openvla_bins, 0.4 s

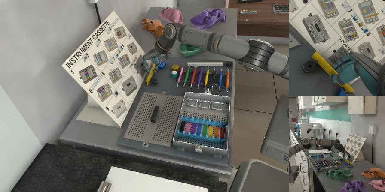R 31 -117 1034, 11 74 67, -95 -12 29, 16, tips 12 25 104, 18 53 105, 3 53 105. Base. Camera 642, -11 -74 -67

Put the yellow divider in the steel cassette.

128 128 128 128 128 128 17 128 131 128 128 123 128 128 123 128 128 128 128
